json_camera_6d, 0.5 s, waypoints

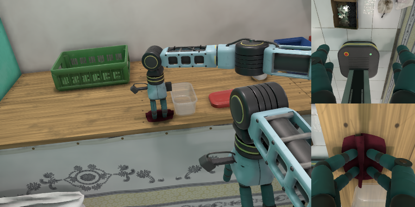R 13 37 1024, 9 85 52, -9 -51 85, 14, tips 19 -17 128, 19 13 127, -19 14 128, -19 -15 128. L 177 190 542, 9 85 52, -7 -52 85, 112, tips 19 66 131, 19 -66 131, -19 -66 131, -19 66 131. Camera 581, -9 -85 -52
{"right": {"position": [0.013, 0.037, 1.024], "rotation": [-0.992, 0.124, -0.028, -0.088, -0.515, 0.853], "gripper": 0.014, "thumb": [0.019, -0.017, 0.128], "index": [0.019, 0.013, 0.127], "middle": [-0.019, 0.014, 0.128], "ring": [-0.019, -0.015, 0.128]}, "left": {"position": [0.177, 0.190, 0.542], "rotation": [-0.993, 0.114, -0.014, -0.071, -0.517, 0.853], "gripper": 0.112, "thumb": [0.019, 0.066, 0.131], "index": [0.019, -0.066, 0.131], "middle": [-0.019, -0.066, 0.131], "ring": [-0.019, 0.066, 0.131]}}

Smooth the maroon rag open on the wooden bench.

{"right": {"position": [0.013, 0.036, 1.032], "rotation": [-0.992, 0.123, -0.027, -0.087, -0.516, 0.852], "gripper": 0.000, "thumb": [0.019, -0.009, 0.129], "index": [0.019, 0.006, 0.127], "middle": [-0.019, 0.006, 0.127], "ring": [-0.019, -0.006, 0.127]}, "left": {"position": [0.177, 0.190, 0.543], "rotation": [-0.993, 0.113, -0.015, -0.072, -0.517, 0.853], "gripper": 0.112, "thumb": [0.019, 0.066, 0.131], "index": [0.019, -0.066, 0.131], "middle": [-0.019, -0.066, 0.131], "ring": [-0.019, 0.066, 0.131]}}
